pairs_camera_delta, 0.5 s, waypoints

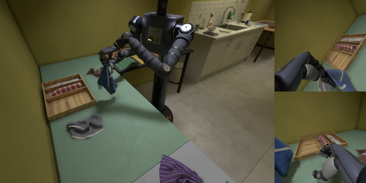R -263 -155 1150, -12 98 -15, -99 -14 -10, 56, tips 15 11 125, 21 82 125, 4 82 125, -12 83 121, -27 85 109. L -218 -187 900, -27 85 45, 93 11 34, 0, tips 14 -37 126, 20 -50 125, 4 -47 125, -13 -47 121, -28 -48 109. Base. Camera 732, 2 -79 -61

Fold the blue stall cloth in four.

R: position x=+0 y=+0 z=+0 grip=+1 thumb thumb_x=+0 thumb_y=+0 thumb_z=+0 index index_x=+0 index_y=+0 index_z=+0 middle middle_x=+0 middle_y=+0 middle_z=+0 ring ring_x=+0 ring_y=+0 ring_z=+0 little little_x=+0 little_y=-1 little_z=+0 | L: position x=-4 y=-30 z=-15 rotation rx=-0.5 ry=-0.7 rz=+1.0 thumb thumb_x=+4 thumb_y=-29 thumb_z=-12 index index_x=-1 index_y=+15 index_z=-7 middle middle_x=+1 middle_y=+6 middle_z=-3 ring ring_x=+0 ring_y=+0 ring_z=+0 little little_x=+0 little_y=+0 little_z=+0 | base forward=+0 left=+0 turn_left=+0.0
